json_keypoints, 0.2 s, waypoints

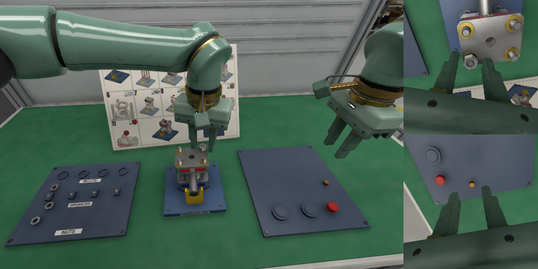R 469 -295 142, 0 0 -100, 100 8 0, 30. L 499 -3 118, -1 1 -100, 27 96 0, 32. Base. Camera 184 0 431, 75 0 -67, 0 -100 0
{"right": {"points": [469.0, -295.2, 261.7, 444.0, -297.2, 141.7, 493.7, -293.2, 141.6]}, "left": {"points": [500.9, -4.3, 238.0, 506.3, 21.6, 118.1, 492.5, -28.5, 117.9]}, "base": [0.0, 0.0, 0.000]}

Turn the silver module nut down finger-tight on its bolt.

{"right": {"points": [468.9, -295.2, 261.7, 443.9, -297.1, 141.7, 493.6, -293.0, 141.7]}, "left": {"points": [500.7, -4.2, 238.3, 505.4, 19.0, 118.4, 493.0, -25.8, 118.2]}, "base": [-0.1, 0.0, 0.000]}
